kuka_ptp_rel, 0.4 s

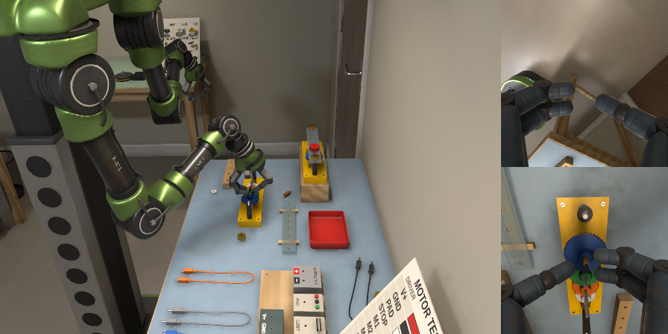R joints -55 6 108 -28 -87 -134, 375 117 85, -4 1 -100, -100 -8 4, 20, tips 0 -19 129, 12 18 131, -12 18 131. L joints 95 22 94 35 -95 127, 100 759 142, 0 0 -100, 85 53 0, 22, tips 0 20 130, 12 -19 130, -12 -19 131. Torso joints 596. Base. Camera 499 -1005 851, -9 85 -51, 100 7 -5

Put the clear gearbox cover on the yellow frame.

R: PTP_REL {A1 5.59, A2 2.30, A3 0.34, A4 1.05, A5 -0.59, A6 -4.73}
R: GRIP(19.9)
L: PTP_REL {A1 -0.01, A2 -0.02, A3 0.06, A4 -0.01, A5 -0.02, A6 0.03}
L: GRIP(22.2)
